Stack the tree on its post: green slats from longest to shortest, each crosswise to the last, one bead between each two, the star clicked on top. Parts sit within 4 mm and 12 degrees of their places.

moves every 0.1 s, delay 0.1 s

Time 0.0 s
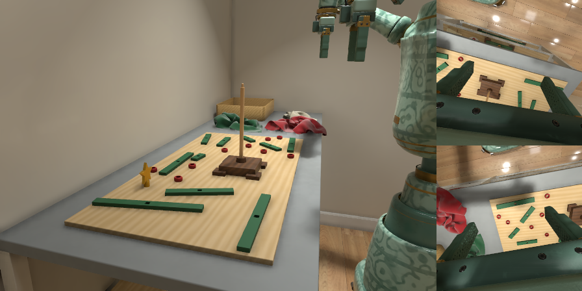C515 R596498547499600500475499403110e633444610 L586501452500600501475501403110e620474394

hold
R499498502499501500500
R495495509498507499500
R489489521495517498500 L501499500
R484482536491526498500
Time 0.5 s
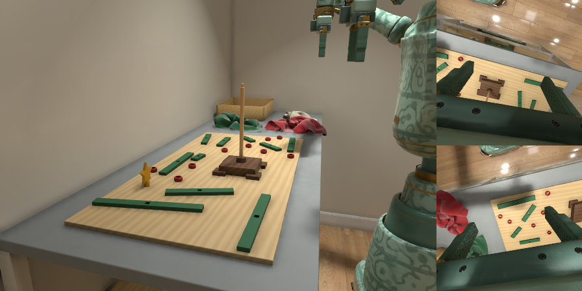C515 R594496550500600497467497405110e634444611 L586501452500600501475501403110e620474394

R481476551487535496500
R482473565484542494500
R485472576482546493500
R492473583480547492500
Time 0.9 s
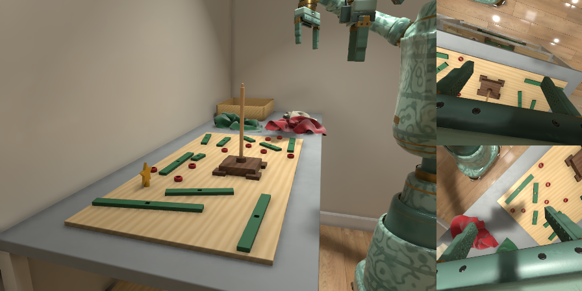C515 R586484580498596471416483449110e648449631 L586501452500600501475501403110e620474394

R500477587478546491500
R508481586477544491500
R515486579478539492500
R518491566481531493500
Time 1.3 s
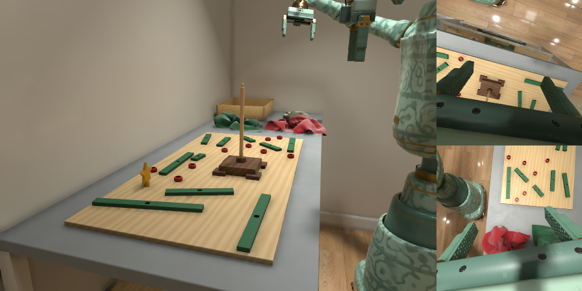C515 R589475617482581445402490518110e666458645 L586501452500600501475501403110e620474394

R516495549485523495500e527511513
R511497530491514497500e517506507
R506498514496506498500e508501502
hold
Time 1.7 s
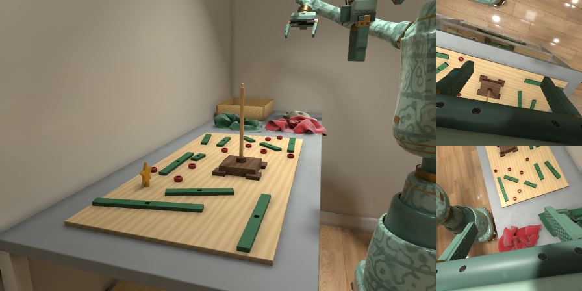C515 R594474632472573438409500541110e674461649 L586501452500600501475501403110e620474394

R500500499501500500500
hold
hold
hold
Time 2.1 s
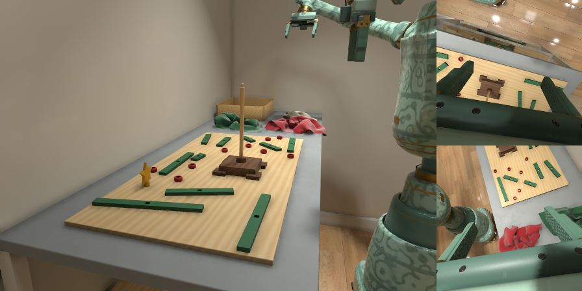C515 R594474632471573438409500542110e675461649 L586501452500600501475501403110e620474394

L499499502501500501500
L496499504502499501500
L494498505503498502500
L491497508504498504500e498498501
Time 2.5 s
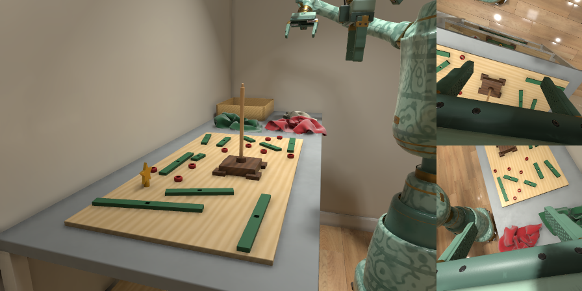C515 R594474632472573438409500542110e675461649 L584501454498600504477503403110e619474394

L487496511505498505500e497496502
L483494513506498506500e496497503
L480493515507498508500e496497503
L475490517509498510500e497496504
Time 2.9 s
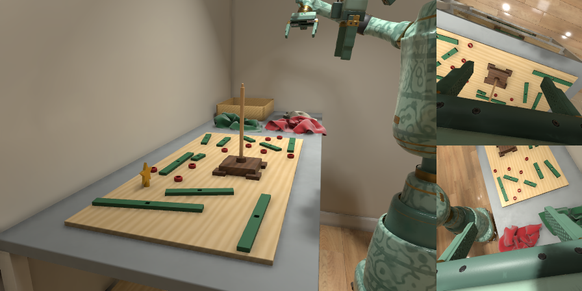C515 R594474632472573438409500542110e675461649 L578499458491599511479509403110e618473395

L470487519510498513500e497495504
L466483521511499516500e496495504
L461478522512500518500e496495504
L456472522511501521500e496494504
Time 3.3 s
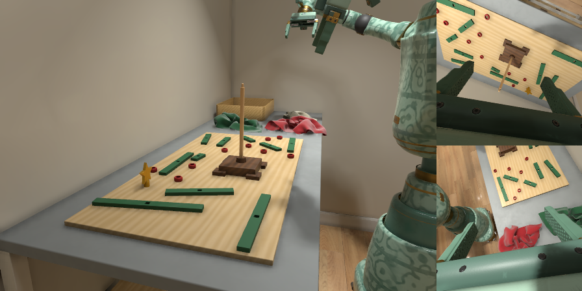C515 R594474632472573438409500542110e675461649 L562491469469591527478521405110e615470398

L453465522511502526500e495494505
L452457521510504529500e496493505
L452448520508506533500e496492505
L455441518506507536500e497491505
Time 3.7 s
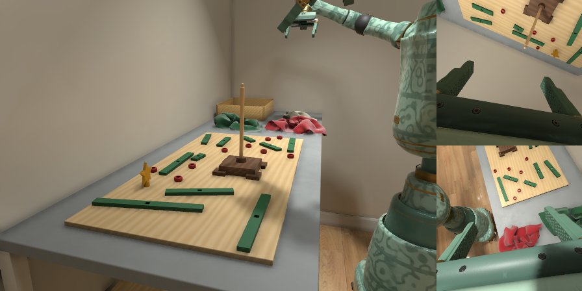C515 R594474632472573438409500542110e675461649 L543476477441570540465523409110e613467400

L460433518504508539500e497491505
L467427517501509542500e496492506
L477424516497510544500e496492506
L486423517492510547500e497491506
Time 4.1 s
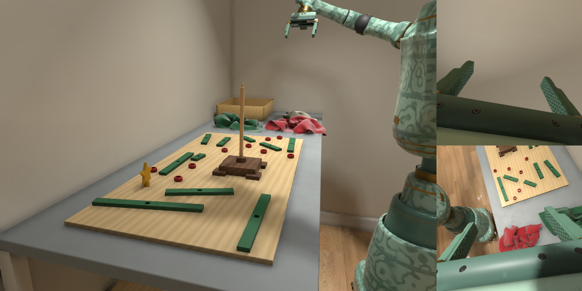C515 R594474632472573438409500542110e675461649 L526442486418520553445494417110e610462404

L497427519487510550500e497489507
L506436521481509551500e496490508
L513450524475508551500e497489508
L517467527471506550500e497488509
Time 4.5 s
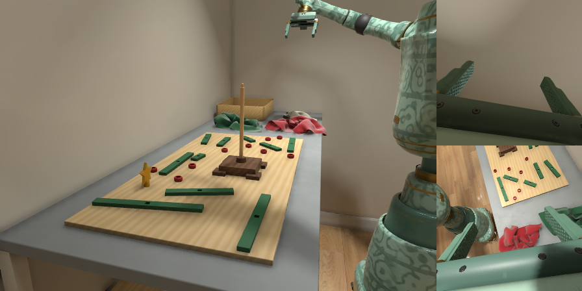C515 R594474632472573438409500542110e675461649 L527415496429476566461435435110e609456408

L520481530467506550500
L523496531465506547500
L523508530465507545500
L522519526464508543500
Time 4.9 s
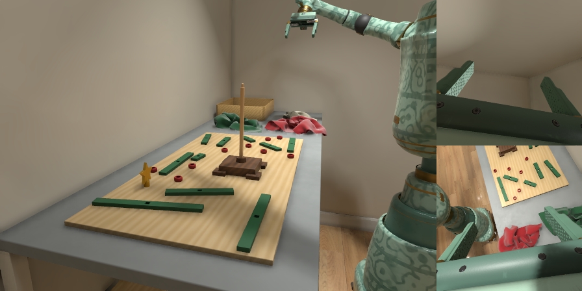C515 R594474632472573438409500542110e675461649 L536412509457473586521404480110e608451412

L519530520464509539500
L515537513464509535500e502484509
L510541506464509531500
L507542499466510528500
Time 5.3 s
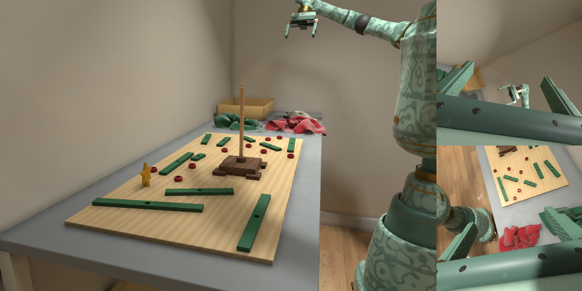C515 R594474632472573438409500542110e675461649 L543426515475500597565426517110e608447415

L503542492467510523500
L500540486469509520500
L499536481471508516500
L499531479474508513500
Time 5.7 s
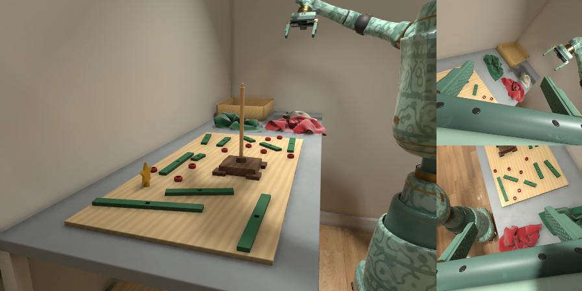C515 R594474632472573438409500542110e675461649 L543444511482538591589467531110e609442418

L498526478476507510500
L497521478479505508500
L498516480483504506500
L499512482486503504500
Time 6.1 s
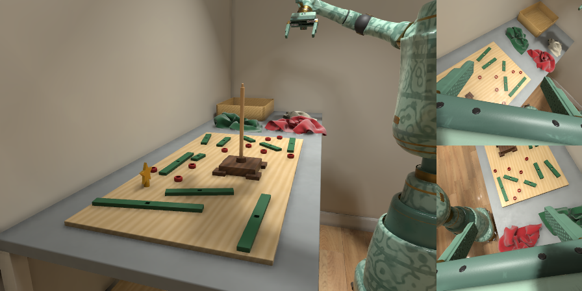C515 R594474632472573438409500542110e675461649 L542455501482563575595492529110e610438420

L499509486489502502500
L499506490493502502500
L500502495496501501500
hold
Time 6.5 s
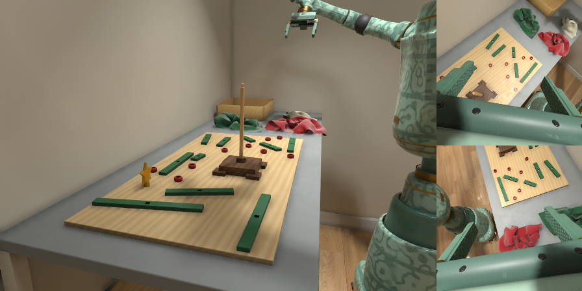C515 R594474632472573438409500542110e675461649 L541459496482573566596500526110e611436422

L500500500
L500500500
hold
hold
hold
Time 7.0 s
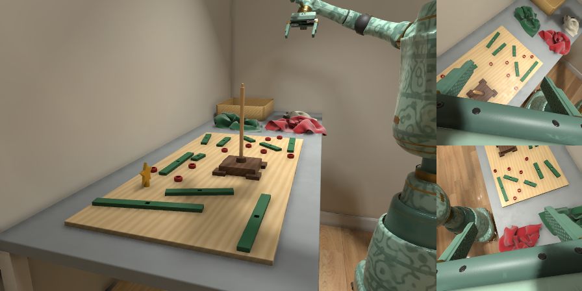C515 R594474632472573438409500542110e675461649 L541459496482573566596500527110e610436422

L501499500
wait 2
R500500500 L501500500e498504498
R500505500e497510501 L501505500e494514496
R499512500e495521503 L500513500e490526494
R498520500e495529504 L498521500e488535494
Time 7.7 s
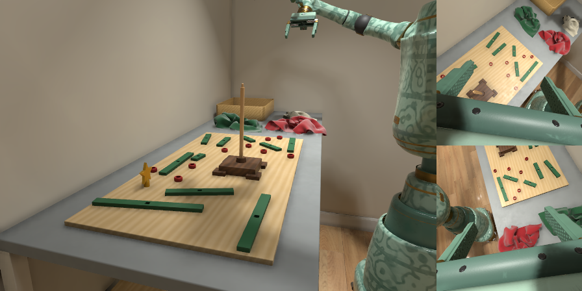C515 R594475632472573438409500541110e674462649 L542460496482573566596500527110e609438421

R499524500499500499500e496532504 L498524501e488538494
R500528500e497534505 L500528501500500499500e488540493
R500524500500500500500e498531504 L501524500e489535495
R501520499e498527504 L501520500e492530496
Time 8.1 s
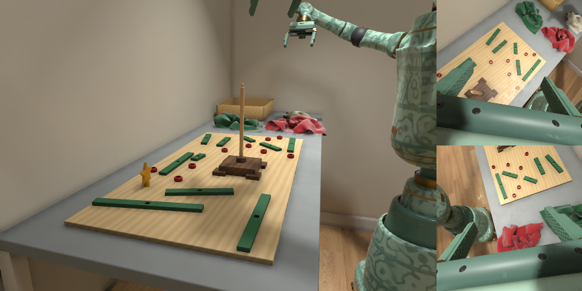C515 R593487633472573438409501542110e672480652 L541473496482574565596499527110e603459417

R501519499e498526503 L501519500e492529497
R501519500e497527503 L501519500e491531497
R501519500e497526503 L500519500e491530497
R501515499e498522503 L501516500e493526498
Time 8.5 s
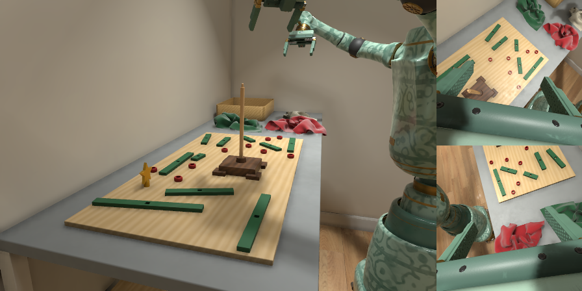C515 R593496633472573438409501542110e671492653 L541481496482574565596499527110e599472416

R502513499e497522503 L503513500e492526499
R502510499e495522503 L503510500e491527500
R502503500500500501500e497513501 Le493519501
Re499503501 L502499499500501501500
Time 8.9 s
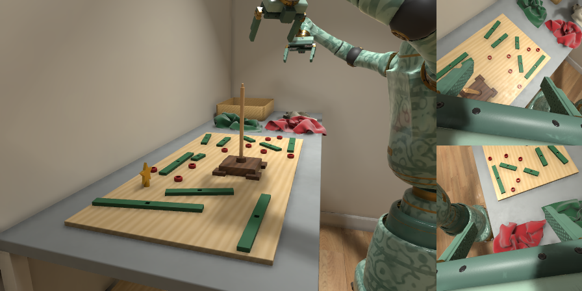C515 R594502633472573438409500542110e670500655 L541487496482574565596499527110e596482416

L503498499
hold
hold
hold
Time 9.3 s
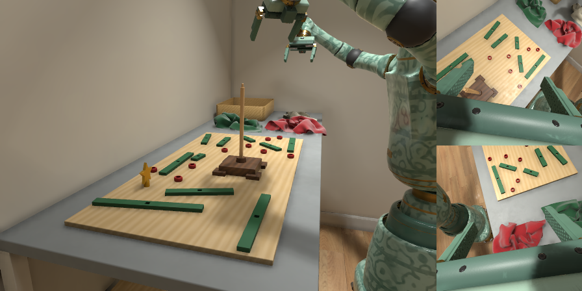C515 R594501632471573438409500542110e670500655 L542486496482573566597500526110e596483416

B501503501
B504507502
B507513503
B510518505
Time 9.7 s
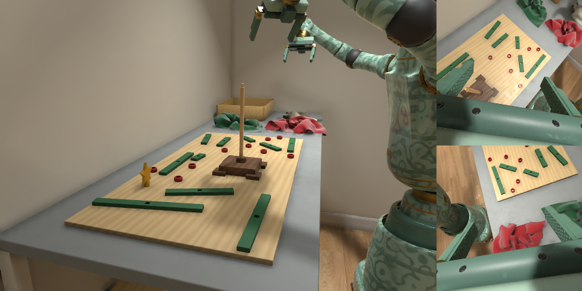C515 R592501630471573438409500542110e667500652 L540486494482573565596501526110e594483413

B512523506
B515528507
B517532508
B519536509
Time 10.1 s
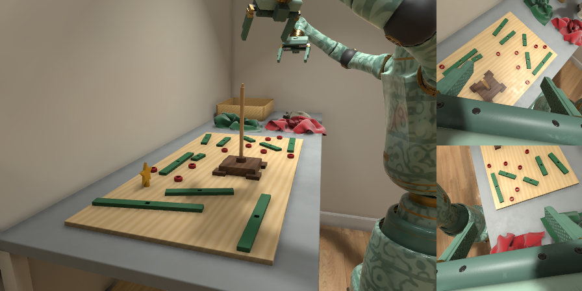C515 R582501619473573437408500540110e655500641 L532486481480573565596501528110e587483400

B520540510
B521542511
B523544511
B523545511
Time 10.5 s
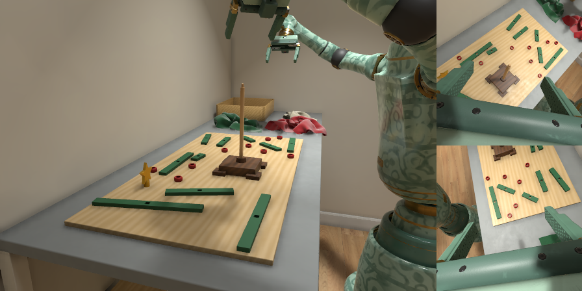C515 R567501603474573437407500537110e642500629 L521486463479573564595500531110e580483386

R500500500 B523545512
B523545512
B523544511
B522541510
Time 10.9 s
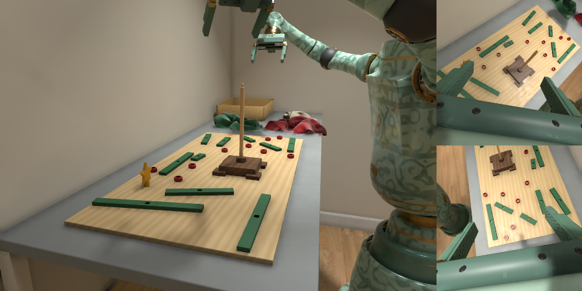C515 R549501581477573436406500534110e623500610 L508486440476573564594500534110e569483365

B520539510
B518536509
B517532508
B515527507
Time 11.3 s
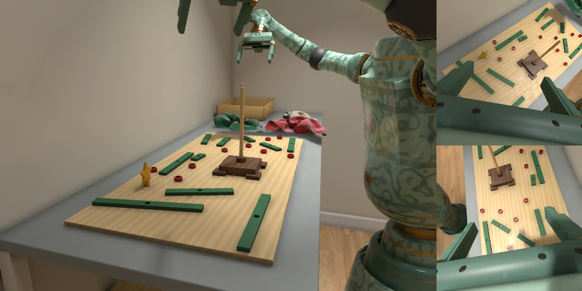C515 R532501560479573435405500531110e604500589 L497487418474573563593500537110e559483343

B512522506
B509517505
B506512503
B503506501
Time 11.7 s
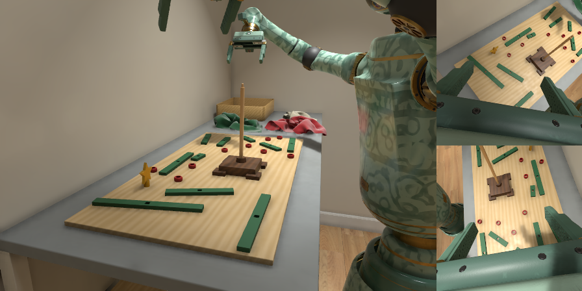C515 R525501549480573435404500529110e597500582 L491487407473573563592500539110e556483335

hold
hold
hold
hold
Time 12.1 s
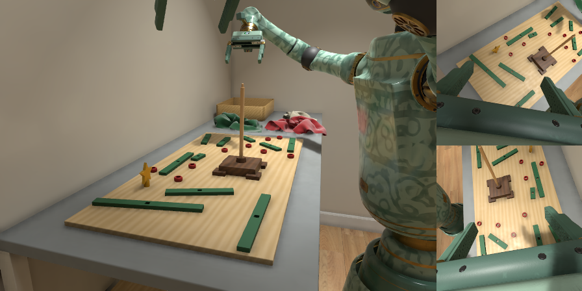C515 R524501549480573435404500529110e596500581 L491486406473573562592500539110e555483334

L499506501500498500460
L497515503500494500460
L495528505500489500460
L492539506500486500470
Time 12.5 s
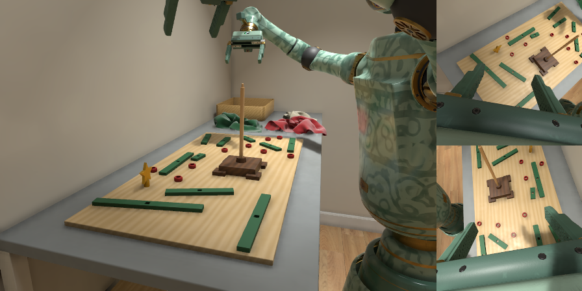C515 R524501549480573435404500529110e596500581 L490491407469573560589500545068e556486333

L491544507501484500500
L490547508501483500500
L491547507500482500500
L491547507500482500500
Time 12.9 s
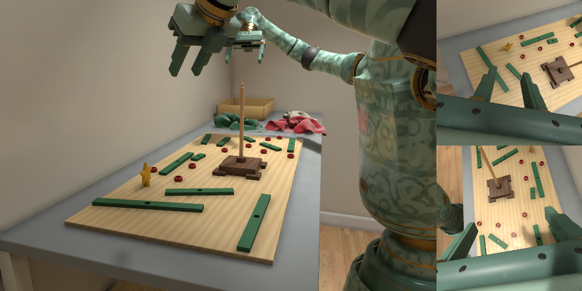C515 R524501549480573435404500529110e596500581 L485512410455573551575500566040e555493331

L491548508500482501500
L490548508500482501500e489508509
L490547508500482500500e486509512
L491547508500483500500
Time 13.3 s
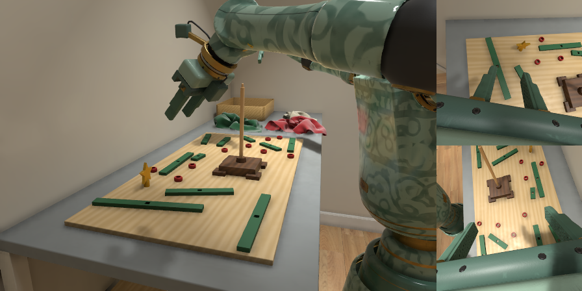C515 R524501549480573435404500529110e596500581 L480533414443573537554500584040e551498334

L491548507500482500500
L491548507500482500500
L491545507500483501500
L491541506500484501500
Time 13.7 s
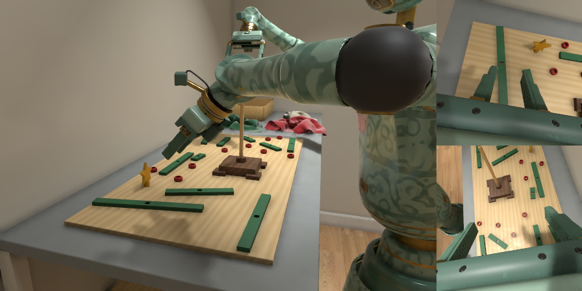C515 R524501549480573435404500529110e596500581 L476554418436574521530499595040e543506343

L494532505500487501500e487512520
L496520502499492500500
L498508500499496500500
hold
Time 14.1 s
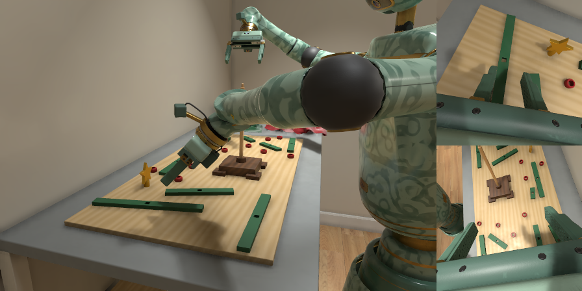C515 R524501549480573435404500529110e596500581 L474566419433573510515500599040e539510349

hold
hold
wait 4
L489507498
L478515498500499500500
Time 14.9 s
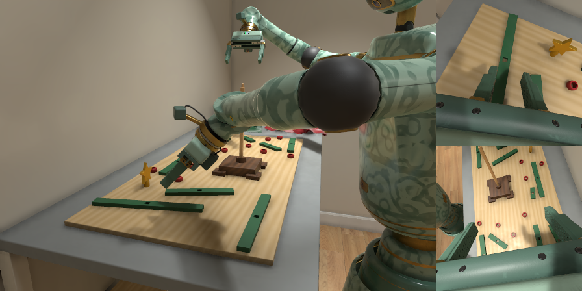C515 R524501549480573435404500529110e596500581 L473567419432573509514500599040e539510349

L478518498
L482517499
L487515499
L492513499
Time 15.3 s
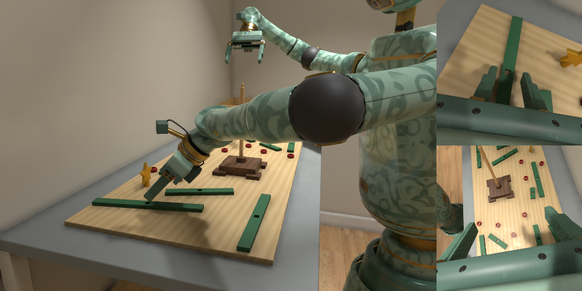C515 R524501549480573435404500529110e596500581 L463576419433574509513500599040e536517354

L495510500
L498507500
L499504500
L500502500
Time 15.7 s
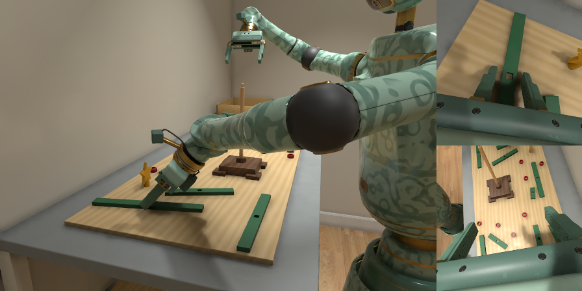C515 R524501549480573435404500529110e596500581 L461579418433573509513500599040e536519355

L501501500
hold
hold
hold
R504504502500501500460 L500500500500500500460
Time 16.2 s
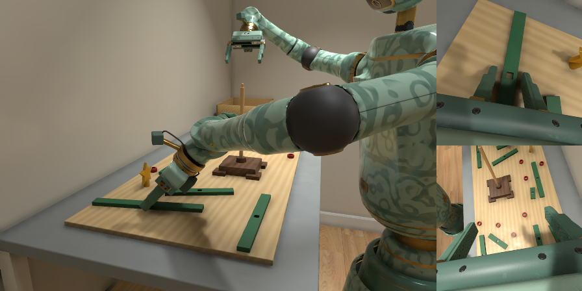C515 R524501549480573435404500529110e596500581 L461580419432573509513500599040e536519355

R509511506500501500460
R515520511500502500460
R521528516500503500460
R525533518500504500500
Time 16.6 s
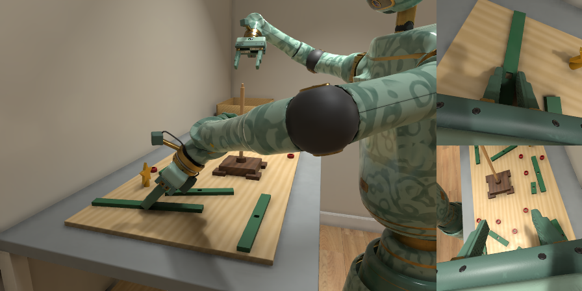C515 R529508552478573435405500532070e602502583 L461580419433573509513500599023e536519355

R527535519500504500500 L500498501
R527535519500504500500 L502493502
R527535519500504500500 L504486504
R527535520500505499500 L506481507500502500500
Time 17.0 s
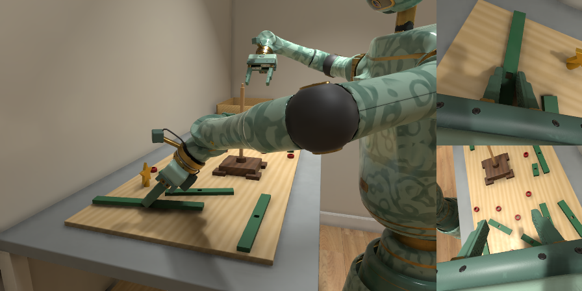C515 R540524561474573437407499538070e620507586 L462578419433573509513500599023e536519355

R526536520500505499500 L509477511500506500500
R526536519500504500500 L512475515500511500500
R527535519500504500500e529501494 L514475517500516500500e503484491
R527535519500504500500e525501494 L515475518501518500500
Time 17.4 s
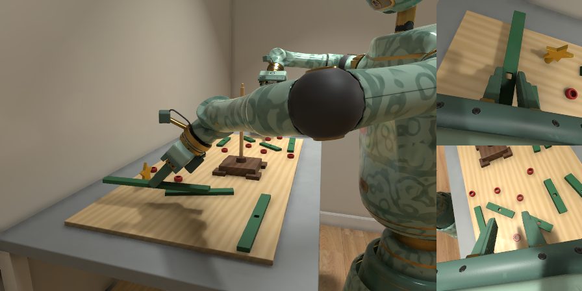C515 R552540569470573439410500544040e636506584 L466568425434573517526500597023e536514354

R526536520500504500500e522501494 L516475519501518500500
R526535519500504499500 L516475519500518499500
R526535519501504499500 L516476520500518499500
R525535519501504500500 L516476520500518500500
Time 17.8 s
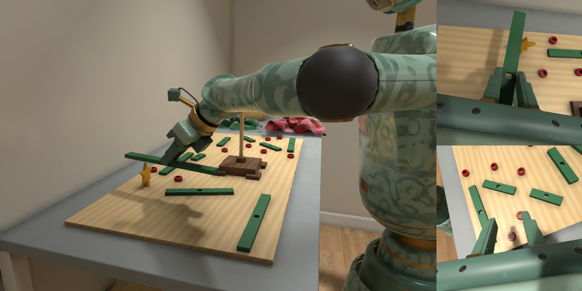C515 R563557578466573440413500549040e646507581 L473557433442573535551500586023e538507350

R523530517500504500500 L516477520500518500500
R518523512500503500500 L517476520500519500500
R510514507501502500500 L517477520500518500500
R505506503 L517476520501518500500
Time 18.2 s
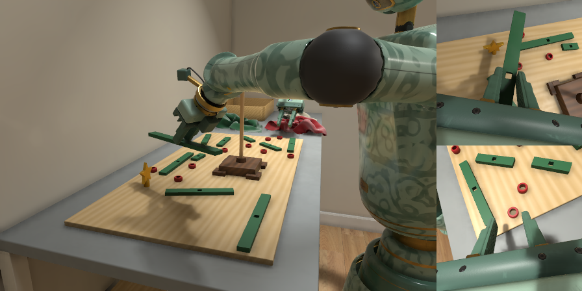C515 R572569584463573442416500554040e651507580 L481547442453573550573501568023e538503350

L517477520501518499500
L517477520500518499500
L517477520500518500500
L517477520500518500500
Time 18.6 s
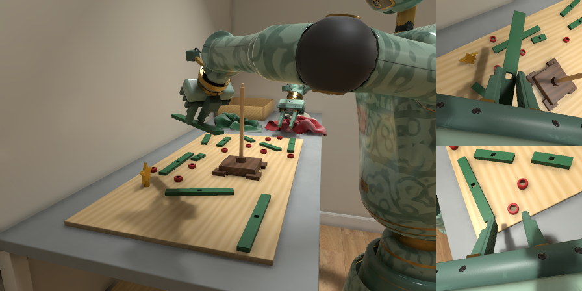C515 R572570585463573443416500554040e651507579 L489535452471573562591500542023e537498353

R500499500 L517478520500518500500
L518478520500518500500
L518477520500518500500
L518477520500518500500
